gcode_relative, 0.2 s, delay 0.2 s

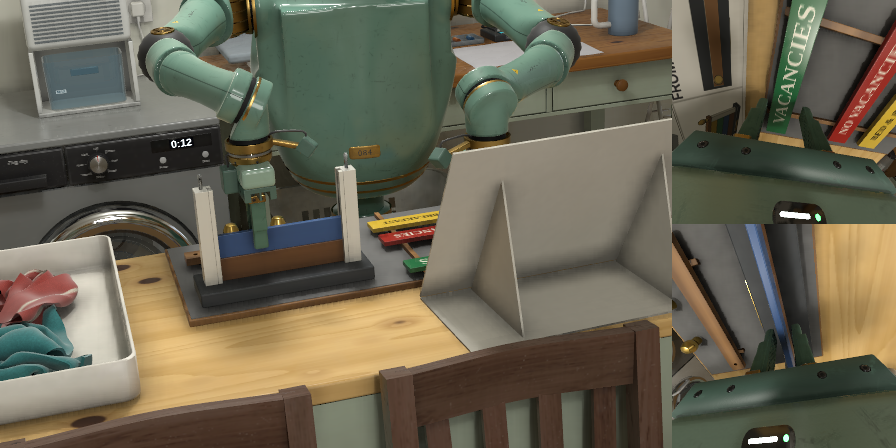R 626 -211 956, 0 0 -100, 99 17 0, 23. L 603 140 922, 0 0 -100, -98 -17 0, 46. Camera 2184 -195 1550, -93 6 -35, 9 99 -7

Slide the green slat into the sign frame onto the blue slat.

T1 G91 G1 X0.2 Y0.0 Z3.7 A0.0 B0.0 C0.0 S23.8
